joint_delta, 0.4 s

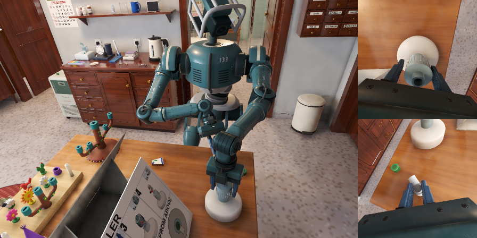R joints 54 16 -80 118 -160 85 62, 413 70 64, 59 34 -74, 49 -87 0, 20. L joints 85 3 -80 29 -101 90 -167, 638 115 94, 0 0 -100, 22 97 0, 64. Torso joints 354. Base. Camera 1144 131 723, -80 -25 -55, -25 97 -7

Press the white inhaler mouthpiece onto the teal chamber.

R500500500500500500500480 L500501503501497502710500 B500500500
